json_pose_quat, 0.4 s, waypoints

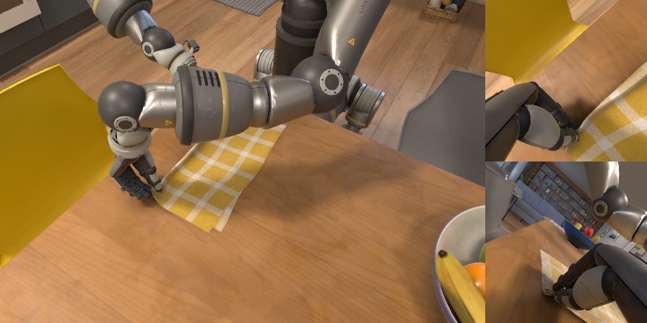R 414 -3 769, -3 50 -87, 9 86 50, 0, tips 12 33 105, 19 41 105, 3 41 107, -11 38 103, -23 40 92. L 668 8 770, -3 50 -86, -5 86 50, 0, tips 12 -32 105, 17 -42 105, 3 -40 105, -10 -38 102, -23 -40 92. Camera 944 364 1338, -56 -34 -76, -54 84 2
{"right": {"position": [0.414, -0.003, 0.769], "rotation": [0.026, -0.040, -0.965, -0.258], "gripper": 0.000, "thumb": [0.012, 0.033, 0.105], "index": [0.019, 0.041, 0.105], "middle": [0.003, 0.041, 0.107], "ring": [-0.011, 0.038, 0.103], "little": [-0.023, 0.040, 0.092]}, "left": {"position": [0.668, 0.008, 0.770], "rotation": [0.008, 0.028, -0.965, -0.261], "gripper": 0.000, "thumb": [0.012, -0.032, 0.105], "index": [0.017, -0.042, 0.105], "middle": [0.003, -0.040, 0.105], "ring": [-0.010, -0.038, 0.102], "little": [-0.023, -0.040, 0.092]}}

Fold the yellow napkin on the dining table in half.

{"right": {"position": [0.414, -0.007, 0.770], "rotation": [0.023, -0.040, -0.973, -0.225], "thumb": [0.013, 0.040, 0.103], "index": [0.017, 0.041, 0.104], "middle": [0.003, 0.042, 0.105], "ring": [-0.011, 0.043, 0.103], "little": [-0.024, 0.046, 0.092]}, "left": {"position": [0.670, 0.003, 0.769], "rotation": [0.007, 0.028, -0.973, -0.228], "thumb": [0.013, -0.038, 0.103], "index": [0.018, -0.044, 0.105], "middle": [0.003, -0.044, 0.105], "ring": [-0.010, -0.045, 0.102], "little": [-0.023, -0.046, 0.092]}}
